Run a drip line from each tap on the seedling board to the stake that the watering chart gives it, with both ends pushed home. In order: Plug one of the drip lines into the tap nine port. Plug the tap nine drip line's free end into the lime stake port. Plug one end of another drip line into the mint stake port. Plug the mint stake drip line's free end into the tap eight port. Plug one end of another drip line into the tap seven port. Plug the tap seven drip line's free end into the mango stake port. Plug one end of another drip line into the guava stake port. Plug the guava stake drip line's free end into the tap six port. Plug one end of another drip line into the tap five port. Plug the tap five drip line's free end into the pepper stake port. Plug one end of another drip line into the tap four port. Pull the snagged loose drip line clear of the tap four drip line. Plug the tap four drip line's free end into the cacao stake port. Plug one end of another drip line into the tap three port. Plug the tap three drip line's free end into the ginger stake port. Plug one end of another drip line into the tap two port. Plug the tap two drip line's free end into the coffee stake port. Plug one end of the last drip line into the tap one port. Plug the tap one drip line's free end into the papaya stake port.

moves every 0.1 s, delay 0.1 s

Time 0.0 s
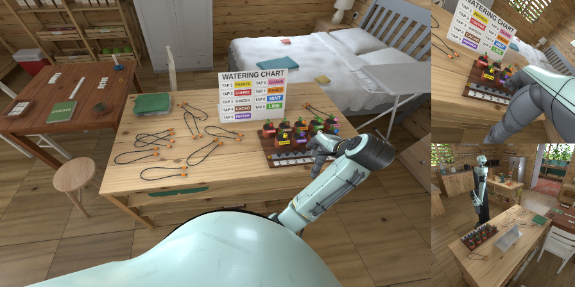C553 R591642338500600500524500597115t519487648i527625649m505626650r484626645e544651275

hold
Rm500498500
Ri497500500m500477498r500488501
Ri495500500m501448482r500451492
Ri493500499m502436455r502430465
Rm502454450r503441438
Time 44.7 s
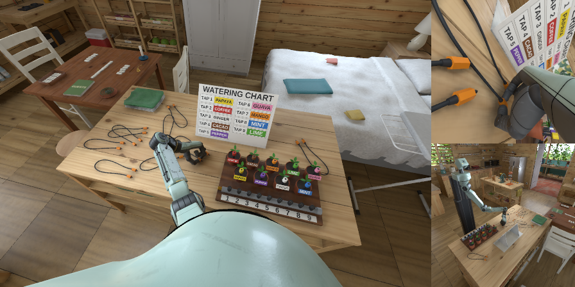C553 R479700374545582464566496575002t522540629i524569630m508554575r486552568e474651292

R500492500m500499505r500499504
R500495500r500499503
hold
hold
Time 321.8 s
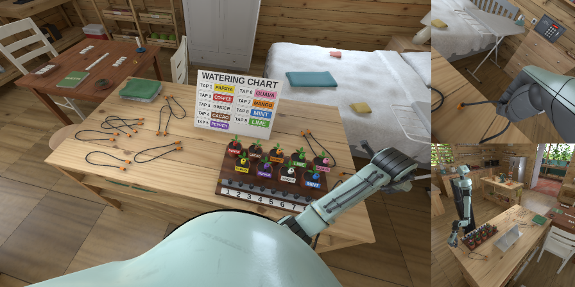C553 R646657318499599511600500501000t519548649i523561650m508554576r487552568e552648272

R499511490
R499511491
R498513493
R496513495
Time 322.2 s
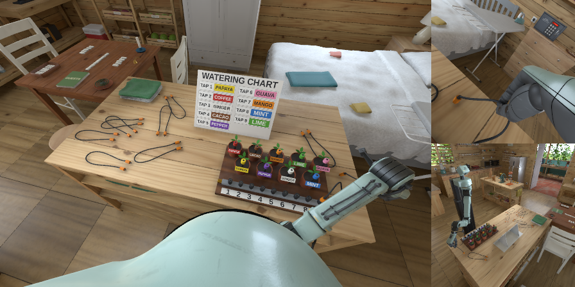C553 R646662313499599511600500501000t519548649i523561650m508554576r487552568e550651269

R495513495
R494513496
R495513497
R495514497
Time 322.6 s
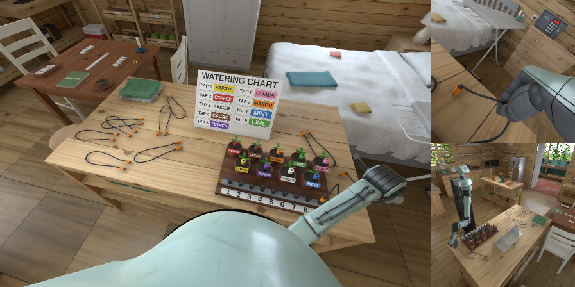C553 R644668311499599511600500501000t519548649i523561650m508554576r487552568e546653266

R496512497
R496510498
R497507498
R498505499
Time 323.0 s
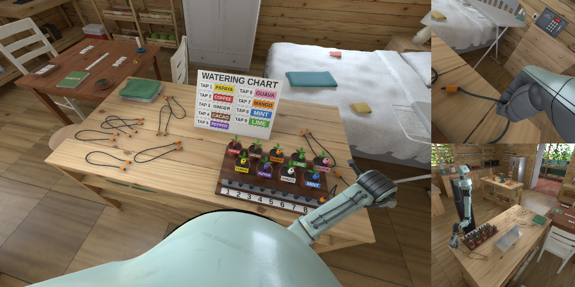C553 R642674310499599511600500501000t519548649i523561650m508554576r487552568e542656264

R499502499
hold
hold
hold
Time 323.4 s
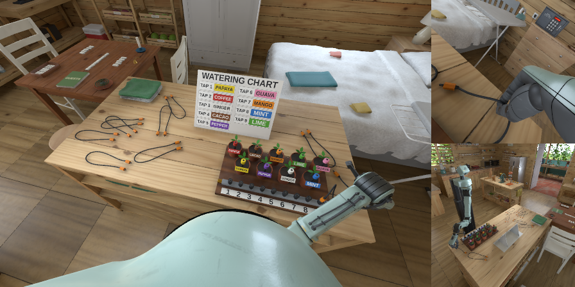C553 R641675310500599511600500501000t519548649i523561650m508554576r487552568e541656264

hold
hold
hold
R500500499500501500500
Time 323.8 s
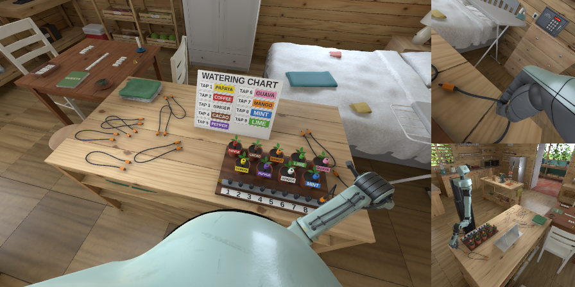C553 R641675310499599511600500501000t519548649i523561650m508554576r487552568e541656264

R501501498500502500500
R503502497500503500500
R504502495500503500500
R505502494500504500500
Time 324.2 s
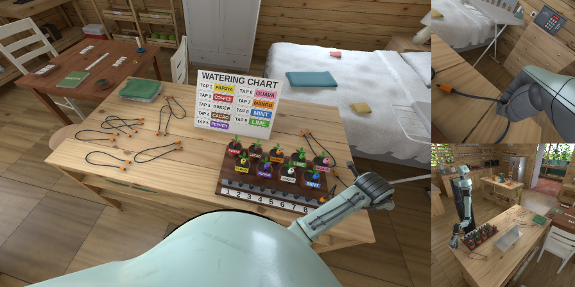C553 R642675309500599511600500498000t519548649i523561650m508554576r487552568e542656264

R505502493500505500500
R506501493500505499500
R507501493500505499500
R506502492500506500500
